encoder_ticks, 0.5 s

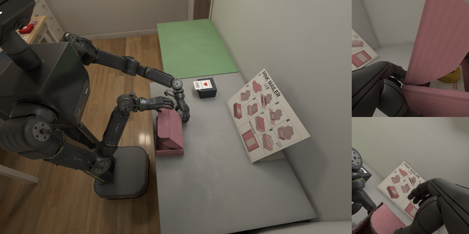R joints 10 1 -48 124 -30 -74 33, 459 45 220, 49 10 -86, 85 17 50, 57, tips 12 5 105, 18 74 105, 3 75 105, -10 75 102, -23 76 91. L joints 38 28 -49 62 105 -56 -47, 528 94 41, -27 -46 -85, -62 76 -21, 73, tips 12 4 104, 18 -82 105, 3 -82 105, -11 -83 102, -23 -80 90. Torso joints 841. Base. Camera 503 -453 867, 1 56 -83, 100 -5 -3
2160,2061,1507,3459,1707,1212,2427,57,12,5,105,18,74,105,3,75,105,-10,75,102,-23,76,91,2475,2372,1491,2755,3243,1414,1511,73,12,4,104,18,-82,105,3,-82,105,-11,-83,102,-23,-80,90,841,0,0,2048

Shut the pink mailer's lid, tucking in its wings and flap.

2106,2088,1485,3429,1689,1241,2472,58,13,4,105,18,75,105,3,76,105,-10,76,102,-23,76,91,2476,2371,1491,2752,3243,1413,1510,73,12,4,104,17,-82,105,3,-83,105,-11,-82,102,-23,-83,88,841,0,0,2048
